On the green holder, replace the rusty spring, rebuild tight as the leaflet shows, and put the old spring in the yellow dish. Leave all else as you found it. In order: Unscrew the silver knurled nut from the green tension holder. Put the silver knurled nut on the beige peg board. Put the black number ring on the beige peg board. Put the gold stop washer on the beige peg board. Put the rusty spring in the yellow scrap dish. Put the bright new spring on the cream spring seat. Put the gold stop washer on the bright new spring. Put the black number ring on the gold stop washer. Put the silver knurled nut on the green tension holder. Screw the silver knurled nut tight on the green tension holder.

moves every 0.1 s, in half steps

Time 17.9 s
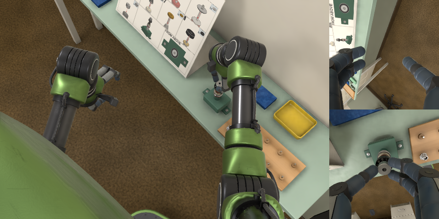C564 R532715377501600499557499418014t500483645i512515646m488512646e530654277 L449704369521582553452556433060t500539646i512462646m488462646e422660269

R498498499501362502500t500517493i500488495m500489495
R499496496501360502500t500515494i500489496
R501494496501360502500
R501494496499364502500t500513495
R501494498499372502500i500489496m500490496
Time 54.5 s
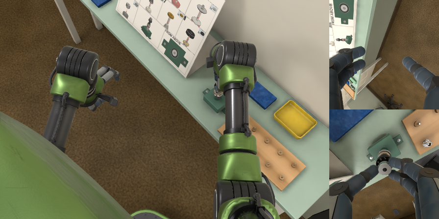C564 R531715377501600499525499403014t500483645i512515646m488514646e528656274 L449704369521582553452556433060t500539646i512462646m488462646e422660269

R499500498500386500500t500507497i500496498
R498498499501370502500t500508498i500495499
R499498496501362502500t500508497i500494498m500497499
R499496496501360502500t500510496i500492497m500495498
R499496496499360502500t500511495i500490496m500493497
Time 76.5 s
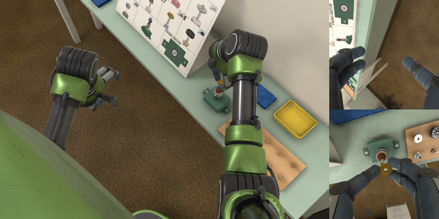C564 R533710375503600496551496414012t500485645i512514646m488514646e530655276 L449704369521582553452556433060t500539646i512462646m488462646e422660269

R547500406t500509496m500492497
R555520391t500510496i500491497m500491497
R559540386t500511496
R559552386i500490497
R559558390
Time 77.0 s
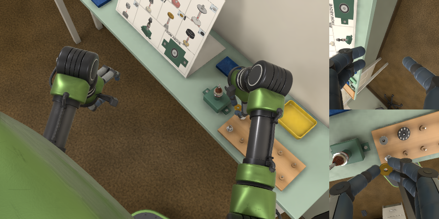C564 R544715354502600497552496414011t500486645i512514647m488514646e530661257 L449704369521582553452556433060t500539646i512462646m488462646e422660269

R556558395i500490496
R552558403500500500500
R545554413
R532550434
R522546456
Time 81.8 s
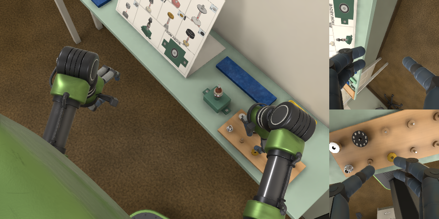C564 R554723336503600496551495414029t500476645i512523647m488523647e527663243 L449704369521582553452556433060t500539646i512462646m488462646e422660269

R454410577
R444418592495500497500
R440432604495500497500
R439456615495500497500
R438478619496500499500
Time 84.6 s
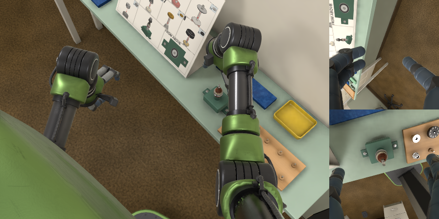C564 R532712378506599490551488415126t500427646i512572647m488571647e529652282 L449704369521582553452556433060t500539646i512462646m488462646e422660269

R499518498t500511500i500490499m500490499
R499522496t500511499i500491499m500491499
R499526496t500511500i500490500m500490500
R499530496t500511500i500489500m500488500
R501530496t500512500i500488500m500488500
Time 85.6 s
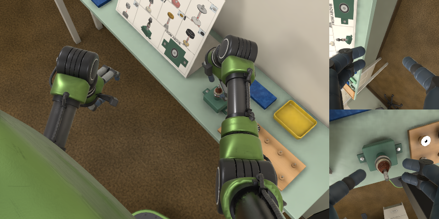C564 R532723377506599489551487415050t500466633i512533635m488532634e529651283 L449704369521582553452556433060t500539646i512462646m488462646e422660269

R501518498t500511497i500490496m500490497
R501514498t500502499i500498499m500498499
R501510498t500504498i500496499m500497499
R501508498t500501500i500499500m500499500
Rt500504499i500498499m500497499
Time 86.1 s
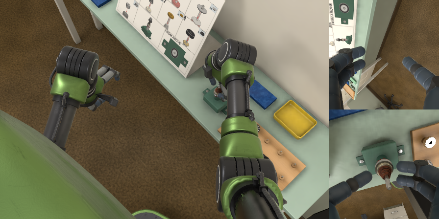C564 R532727377506599489551488415033t500475629i512525630m488525630e529651284 L449704369521582553452556433060t500539646i512462646m488462646e422660269

Rt500504499i500498499m500497499
Rt500501500i500499500m500499500
Rt500502500i500498500m500498500
Rt500504501i500496501m500496501
Ri500496501
Rt500504500i500495500m500495500
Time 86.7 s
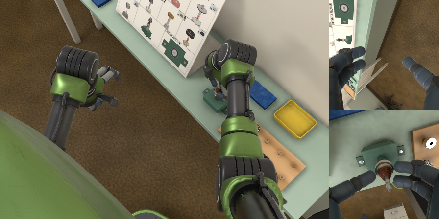C564 R532727377506599489551488415023t500480629i512521631m488520631e529651284 L449704369521582553452556433060t500539646i512462646m488462646e422660269

Rt500505500i500495500m500495500
Ri500495500m500495500
Rt500504500i500495500m500495500
Rt500504500i500495500m500495500
Rt500499500i500495500m500500499
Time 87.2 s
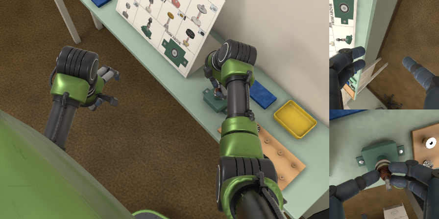C564 R532727377506599489551488415011t500486629i512514631m488515631e529651284 L449704369521582553452556433060t500539646i512462646m488462646e422660269

Rt500499500i500495500m500500499
Rt500502499i500499499m500498499
Rt500505498i500499498m500496499
Rt500504498m500497499
Rt500503499
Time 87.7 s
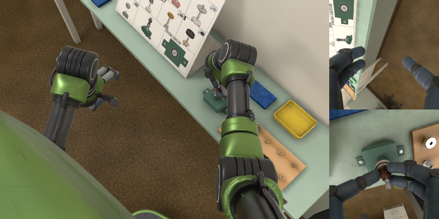C564 R532727377506599489551488415010t500486629i512513630m488515631e529651284 L449704369521582553452556433060t500539646i512462646m488462646e422660269

Rm500496498
hold
Rt500502499
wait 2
R499490496
R499480496
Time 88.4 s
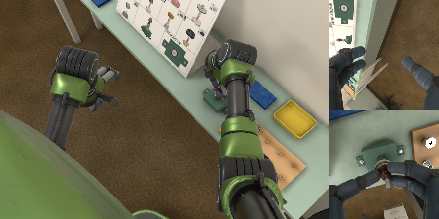C564 R532726377506599489551488415010t500486629i512513630m488515631e529651284 L449704369521582553452556433060t500539646i512462646m488462646e422660269

R499470496
R499466498
R499460498
R502454499
R503448497
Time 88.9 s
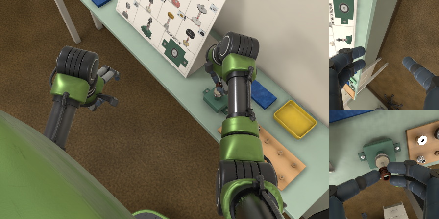C564 R532718377506599490551488415010t500486629i512513630m488515631e529652282 L449704369521582553452556433060t500539646i512462646m488462646e422660269

R511446495
R537456485501500498500
R568472475503500495500
R596494465503502491500
R611512458505502490500
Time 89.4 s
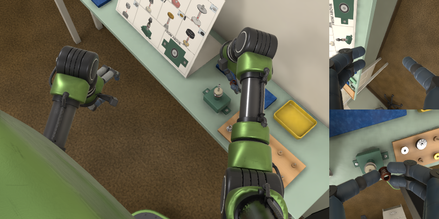C564 R544712373509599491550488414010t500486629i512513630m488515631e532653278 L449704369521582553452556433060t500539646i512462646m488462646e422660269

R620528453507502488500
R623538452507500488500
R623544452507500488500
R622546454507500488500i500499500m500495497
R622548454507502488500
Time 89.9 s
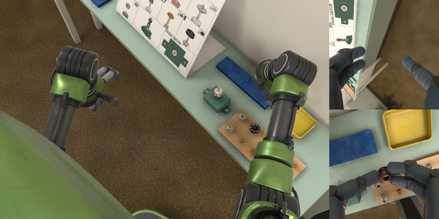C564 R570721364517598496549488414010t500486629i512513630m488514631e537656271 L449704369521582553452556433060t500539646i512462646m488462646e422660269

R618548456507502488500
R605548462505502490500
R584550468505500490500
R554550479
R528546487
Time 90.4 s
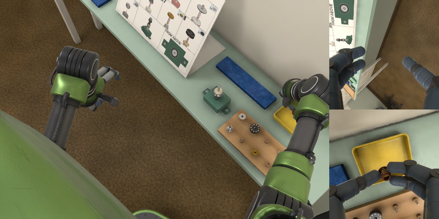C564 R589732357524597499548488413010t500486629i512513630m488514631e543656269 L449704369521582553452556433060t500539646i512462646m488462646e422660269

R508530493
R501514496
hold
R499500498
hold
hold
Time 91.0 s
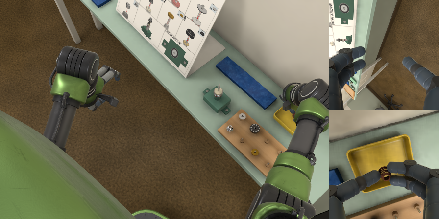C564 R590735357524597500548488413010t500486629i512513630m488514631e543656269 L449704369521582553452556433060t500539646i512462646m488462646e422660269

R498512494
R498524492
R498536492
R499536496
R497530497
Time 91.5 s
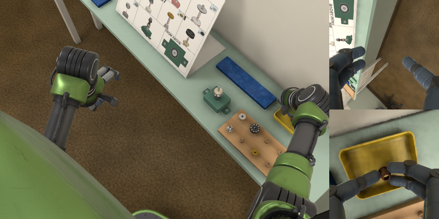C564 R590741356524597499547488413010t500486629i512513630m488514631e544655270 L449704369521582553452556433060t500539646i512462646m488462646e422660269

R498520499
R498510499
R499504498
hold
hold
hold
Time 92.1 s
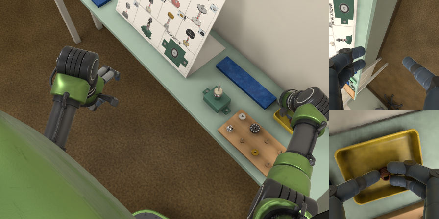C564 R590743356524597500548488413010t500486629i512513630m488514631e544655271 L449704369521582553452556433060t500539646i512462646m488462646e422660269

R499498498500502500500t500501500i500500501m500498499
Rt500501500i500499500m500499500
R499496498t500498500i500502500m500502500
R499492496t500497500i500503500m500503500
R499480496t500496500i500505500m500504500
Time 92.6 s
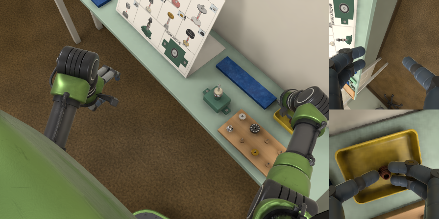C564 R590742356524597499547488412015t500484629i512515631m488517631e544655271 L449704369521582553452556433060t500539646i512462646m488462646e422660269

R499466496t500495500i500506500m500504500
R499452498t500496500
R495446497m500502499
R478448496499498502500
R456454494497498505500t500499500i500501500
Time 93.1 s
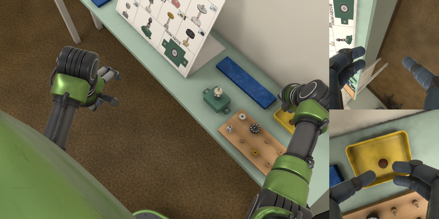C564 R588733356523597499547488413023t500479629i512520631m488520631e542656267 L449704369521582553452556433060t500539646i512462646m488462646e422660269

R426466491496498507500t500499500
R400476489495500510500t500499500i500501500m500501500
R381482486493500512500t500499500
R372484485492500515500t500499500i500501500
R372486485492498515500
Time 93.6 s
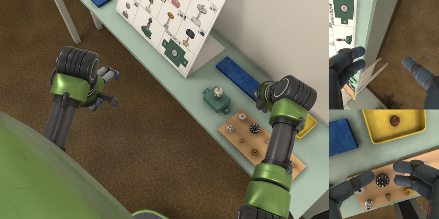C564 R565728353516599495549488414026t500478630i512521631m488521631e535659261 L449704369521582553452556433060t500539646i512462646m488462646e422660269

R376490485492498515500t500499500m500501500
R383492486491498513500
R392496487493498512500
R415508488495500510500
R441520491
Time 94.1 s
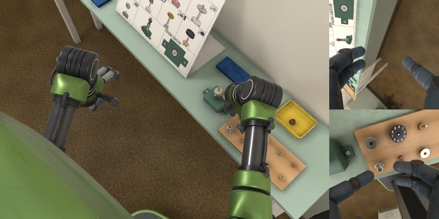C564 R543728351508599490551488415027t500477630i512521631m488522631e530661257 L449704369521582553452556433060t500539646i512462646m488462646e422660269

R467528495499500504500
R484532495
R493522498
hold
R499502498500500500500
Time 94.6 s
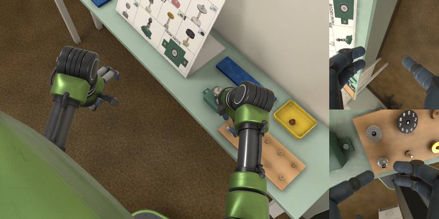C564 R539733350506599490551488415027t500477630i512521631m488522631e529661257 L449704369521582553452556433060t500539646i512462646m488462646e422660269

hold
hold
R501510498
R502520499
R502532499
R499536498
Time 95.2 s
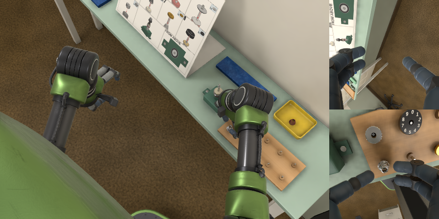C564 R540736350506599489551488415027t500477630i512521631m488522631e529661258 L449704369521582553452556433060t500539646i512462646m488462646e422660269

R499532496
R499522496
hold
R501504496
hold
